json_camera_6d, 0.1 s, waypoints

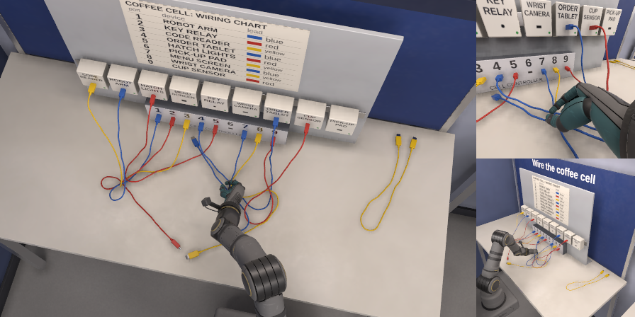R -39 81 1811, -44 -26 86, 79 -57 23, 0, tips 13 32 103, 14 48 104, 5 37 62. Base. Camera 1755, 0 -37 -93
{"arm": {"position": [-0.039, 0.081, 1.811], "rotation": [-0.433, -0.778, -0.454, 0.789, -0.571, 0.226], "gripper": 0.000, "thumb": [0.013, 0.032, 0.103], "index": [0.014, 0.048, 0.104], "middle": [0.005, 0.037, 0.062]}, "base": [0.000, 0.000, 0.000]}

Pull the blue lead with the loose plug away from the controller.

{"arm": {"position": [-0.049, 0.074, 1.819], "rotation": [-0.427, -0.783, -0.452, 0.798, -0.562, 0.218], "gripper": 0.005, "thumb": [0.013, 0.026, 0.105], "index": [0.013, 0.052, 0.106], "middle": [0.005, 0.037, 0.063]}, "base": [0.000, 0.000, 0.000]}
